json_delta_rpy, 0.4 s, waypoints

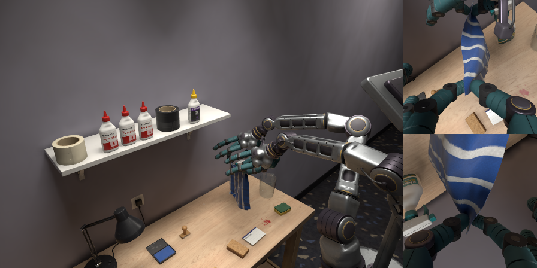R -38 -912 1232, 28 -55 -79, 81 -30 50, 0, tips 0 -15 233, 37 124 232, 0 12 236, -37 124 233. L 69 -693 1277, -1 -62 -78, -82 45 -34, 0, tips 0 16 233, 37 -125 232, 0 -11 236, -37 -124 232. Camera 1111 103 2103, -60 -68 -42, -75 66 -1

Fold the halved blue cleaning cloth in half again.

{"right": {"position": {"x": 0.3, "y": -32.7, "z": -3.6}, "rotation": {"roll": -4.3, "pitch": 16.3, "yaw": 7.0}, "thumb": {"thumb_x": 0.0, "thumb_y": 9.7, "thumb_z": -4.3}, "index": {"index_x": 0.0, "index_y": 0.3, "index_z": -0.5}, "middle": {"middle_x": 0.0, "middle_y": -15.4, "middle_z": -6.5}, "ring": {"ring_x": 0.0, "ring_y": 0.1, "ring_z": -0.1}}, "left": {"position": {"x": -53.5, "y": -10.2, "z": -25.0}, "rotation": {"roll": 0.5, "pitch": 11.7, "yaw": 13.8}, "thumb": {"thumb_x": 0.0, "thumb_y": -8.9, "thumb_z": -3.4}, "index": {"index_x": 0.0, "index_y": 0.2, "index_z": 0.1}, "middle": {"middle_x": 0.0, "middle_y": 15.7, "middle_z": -7.0}, "ring": {"ring_x": 0.0, "ring_y": -0.5, "ring_z": 0.1}}}
